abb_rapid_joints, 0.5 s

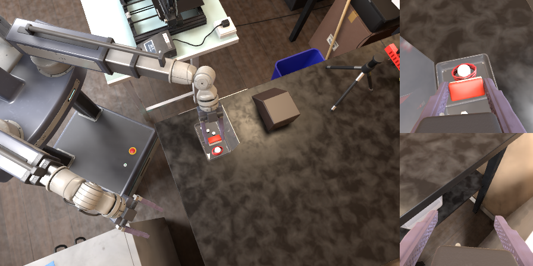R joints 4 2 7 0 -47 0, 619 -205 78, 68 -4 -74, -6 -100 0, 80. L joints 9 74 90 34 -73 -66, 697 142 65, 38 -48 -79, -79 -62 0, 49. Torso joints 644. Camera 757 -107 962, -13 26 -96, 92 40 -1
T_ROB_R: MoveAbsJ [3.6,2.3,6.6,0.1,-47.4,-0.4], vmax, fine, tool0;
T_ROB_R: g_MoveTo 80.0;
T_ROB_L: MoveAbsJ [8.8,73.7,89.5,34.1,-72.6,-66.3], vmax, fine, tool0;
T_ROB_L: g_MoveTo 48.8;
Set_torso [643.8];

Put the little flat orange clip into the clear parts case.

T_ROB_L: MoveAbsJ [3.6,89.6,105.1,18.3,-77.7,-57.3], vmax, fine, tool0;
T_ROB_L: g_MoveTo 42.9;
